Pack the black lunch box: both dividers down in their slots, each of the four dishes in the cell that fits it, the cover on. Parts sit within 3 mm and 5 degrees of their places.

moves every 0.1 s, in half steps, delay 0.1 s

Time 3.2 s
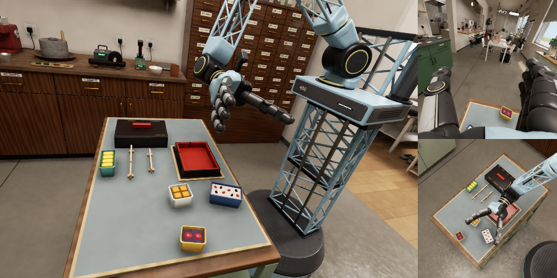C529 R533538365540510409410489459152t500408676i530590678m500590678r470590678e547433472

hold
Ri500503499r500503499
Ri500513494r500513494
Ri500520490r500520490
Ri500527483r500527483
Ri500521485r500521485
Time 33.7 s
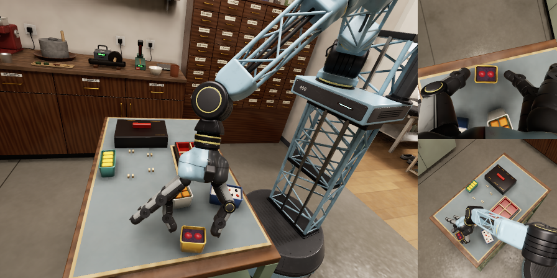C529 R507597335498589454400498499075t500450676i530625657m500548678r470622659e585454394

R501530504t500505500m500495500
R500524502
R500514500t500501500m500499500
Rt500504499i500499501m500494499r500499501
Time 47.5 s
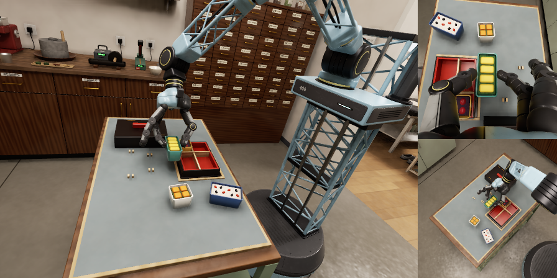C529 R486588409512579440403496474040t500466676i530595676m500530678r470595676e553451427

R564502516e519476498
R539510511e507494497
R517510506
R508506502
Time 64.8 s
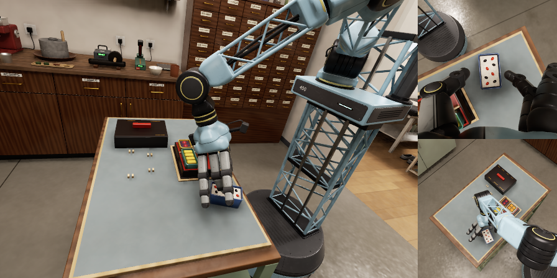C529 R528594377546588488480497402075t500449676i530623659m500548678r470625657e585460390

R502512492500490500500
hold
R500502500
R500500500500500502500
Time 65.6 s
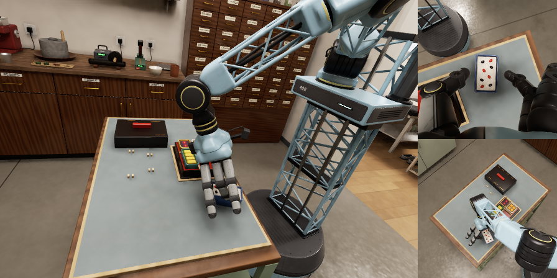C529 R529597374546589493489497401075t500449676i530623659m500548678r470625657e586463389

R500526500t500502500i500502498m500498500
R500530500t500505500m500495500
R500524500
R500514500t500505500m500496500e501512494
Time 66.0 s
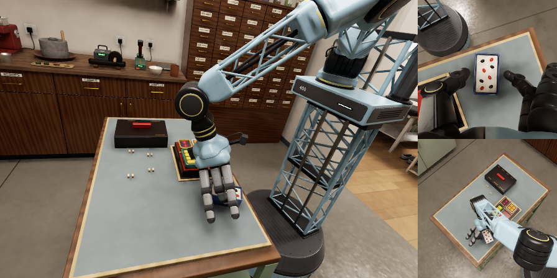C529 R529602374546588493489497401070t500452676i530622659m500545678r470625657e584466388

Rt500503500i500502498m500496500r500499501
Rt500501500i500503497m500499500r500499500
Rt500501500i500503497m500498500
Rt500505500i500502499m500493499r500497502
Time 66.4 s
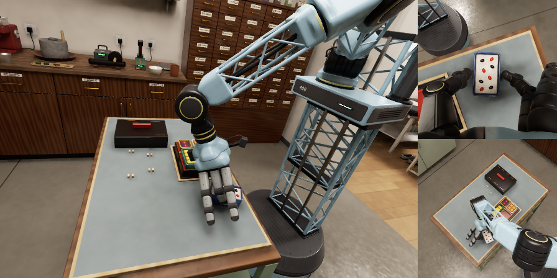C529 R529603374546589493489497401064t500455676i530621660m500542678r470623658e584467387

Rt500503500i500504497m500497500r500501499
Rt500505500m500495500
Rt500500501m500496500
Rm500500501
Rt500504499i500500499m500495499r500500501
Rt500508498i500497503m500490498r500497503
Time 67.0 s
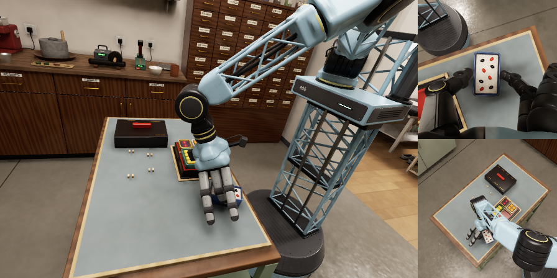C529 R528603374546589493489497401057t500457676i530623658m500538678r470624657e585467387

Rt500511498i500493506m500485497r500493506
Ri500492506r500493506
Rt500511498i500491506m500484496r500492506
Ri500493505r500492506
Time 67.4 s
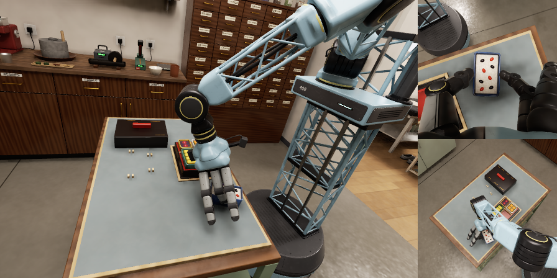C529 R529603374546589493489497401054t500459676i530616664m500536678r470619662e585467387

Ri500492505r500492506
R500496502i500492505r500492505
R499484504500504500500i500493504m500485497r500492505
R496470509500508500500i500494503r500492505
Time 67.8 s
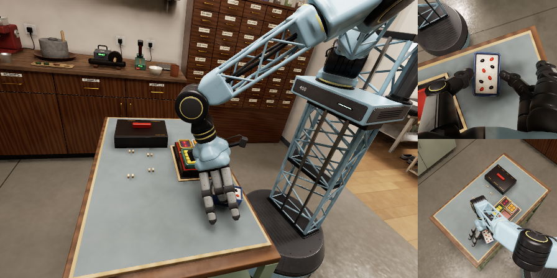C529 R529603374546589493489497401053t500459676i530606671m500536678r470609669e585467387

R491462521500516500500i500495502r500492505
R489462530500522500500i500495502r500494503
R485464540500530500500t500510498i500495502r500497501e496466520
R484466544500534500500e493468521
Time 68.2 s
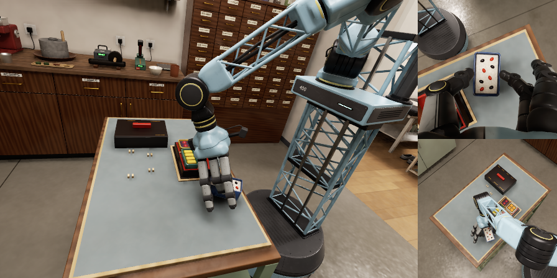C529 R527596378545589488479497402053t500459676i530599674m500536678r470600674e584461391

R483472548500536498500i500497501r500497501e491470523
R483476548500536498500e490470525
R483478548500536500500e490470525
R486480546500536500500e493472523
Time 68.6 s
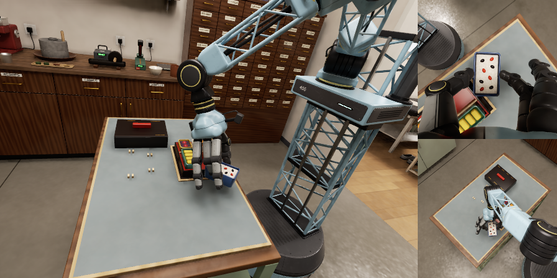C529 R523590387540589477454498411053t500459676i530595676m500536678r470597675e583454395

R486482546500536500500e491474523
R483484548500536500500e491478521
R484484546500536500500
R486488546500536500500
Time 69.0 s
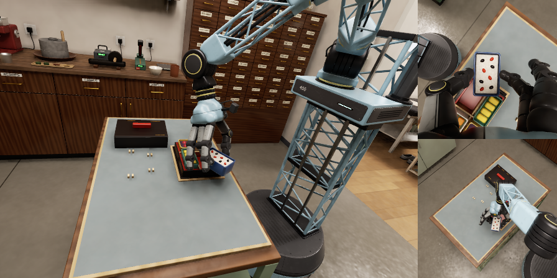C529 R520587397532588467432497427053t500459676i530594676m500536678r470596676e581449400

R486492546500536500500
R483492548500536500500r500498501e492486517
R484496546500536500500
R486500544500536500500
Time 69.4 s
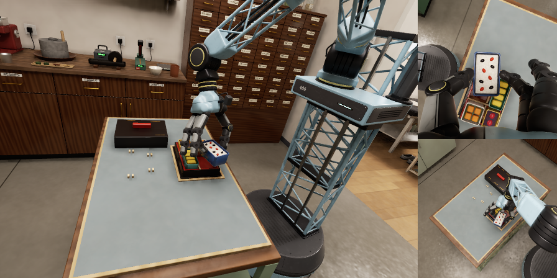C529 R517585406522588459415497447053t500459676i530594676m500536678r470596676e579445404

R489504539500532500500
R489508532500526500500
R493514521500516500500e490510500
R497516514502510500500
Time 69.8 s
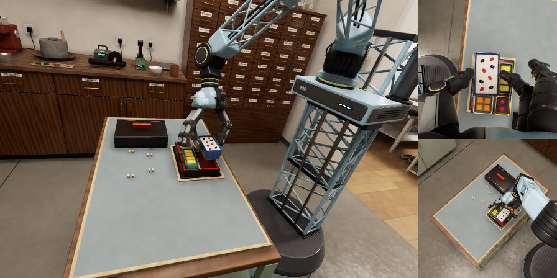C529 R514586414512588455405497469053t500459676i530594676m500536678r470594676e577443408

R499512506
R500506502500502500500
hold
hold
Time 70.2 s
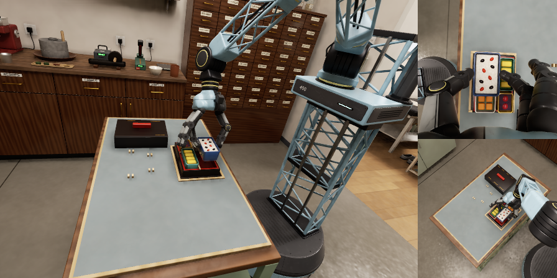C529 R513589416510588454404497473053t500459676i530594676m500536678r470594676e575445407

R500498502
hold
hold
hold
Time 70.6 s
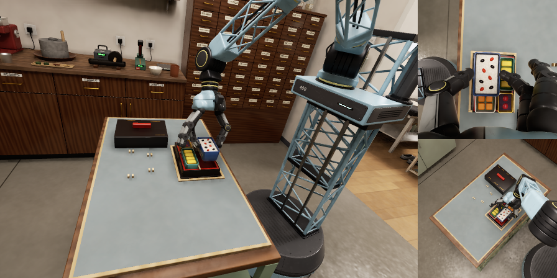C529 R513589416510588454404497473053t500459676i530594676m500536678r470594676e575445407

R500506500500500502500
R500516500499500504500
R500526500
R500530500
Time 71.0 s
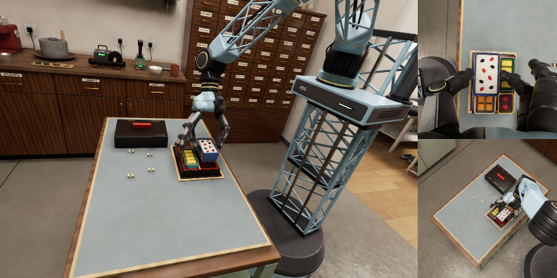C529 R513591416509588454404496473053t500459676i530594676m500536678r470594676e575446407

R502526500499500504500
R504518501498500508500
R504510501497500512500e505504495
R504508501495502515500
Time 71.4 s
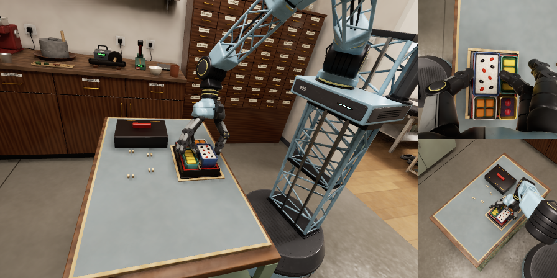C529 R513596416507588454404493473053t500459676i530594676m500536678r470594676e573449406

R504508501495502515500
R503504503497500514500
R503502503497500512500
R504502501498500508500
